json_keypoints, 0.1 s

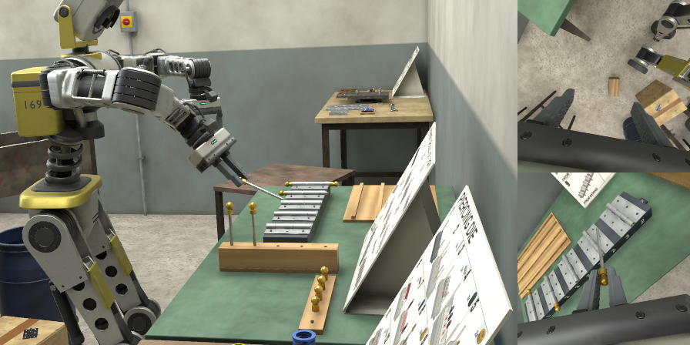R 447 -192 127, 66 -16 -73, -56 -75 -34, 13. L 310 271 150, 0 0 -100, -96 -29 0, 88. Base. Camera 559 -1851 511, -4 98 -22, 100 3 -5
{"right": {"points": [367.0, -172.5, 214.0, 456.0, -179.7, 132.2, 437.5, -204.6, 120.9]}, "left": {"points": [310.2, 271.2, 270.5, 258.3, 255.2, 150.6, 361.6, 286.6, 150.3]}, "base": [0.0, 0.0, 0.000]}

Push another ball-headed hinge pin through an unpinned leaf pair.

{"right": {"points": [354.3, -152.8, 194.3, 443.9, -165.2, 114.8, 434.3, -181.9, 109.1]}, "left": {"points": [310.1, 271.2, 270.5, 253.4, 253.7, 150.7, 366.3, 288.1, 150.4]}, "base": [-0.1, 0.0, 0.000]}
